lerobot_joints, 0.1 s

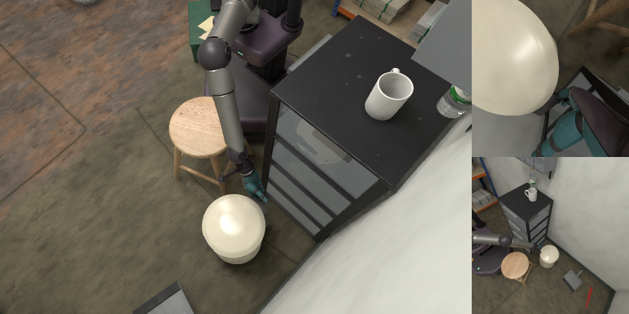R joints -32 78 18 72 41 13 87, 468 512 389, 6 94 -34, -3 -34 -94, 96, tips 15 -12 123, 21 108 123, 4 106 125, -13 107 122, -28 104 102. Torso joints 368. Camera 736 711 1565, -25 -32 -91, -72 70 -4
{"j1.pos": -31.7, "j2.pos": 78.0, "j3.pos": 18.0, "j4.pos": 72.2, "j5.pos": 41.3, "j6.pos": 13.1, "j7.pos": 87.3, "grip.pos": 100, "thumb_x.pos": 15.0, "thumb_y.pos": -12.0, "thumb_z.pos": 123.1, "index_x.pos": 21.1, "index_y.pos": 107.8, "index_z.pos": 123.4, "middle_x.pos": 3.9, "middle_y.pos": 106.3, "middle_z.pos": 125.3, "ring_x.pos": -12.5, "ring_y.pos": 106.7, "ring_z.pos": 121.6, "little_x.pos": -28.2, "little_y.pos": 104.4, "little_z.pos": 102.2, "t1.pos": 368.4}

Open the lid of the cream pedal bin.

{"j1.pos": -32.3, "j2.pos": 76.0, "j3.pos": 17.4, "j4.pos": 73.3, "j5.pos": 41.6, "j6.pos": 13.7, "j7.pos": 88.3, "grip.pos": 100, "thumb_x.pos": 14.9, "thumb_y.pos": -12.0, "thumb_z.pos": 123.1, "index_x.pos": 21.1, "index_y.pos": 105.6, "index_z.pos": 124.3, "middle_x.pos": 3.9, "middle_y.pos": 106.3, "middle_z.pos": 125.3, "ring_x.pos": -12.6, "ring_y.pos": 106.7, "ring_z.pos": 121.6, "little_x.pos": -28.2, "little_y.pos": 104.3, "little_z.pos": 102.2, "t1.pos": 368.5}
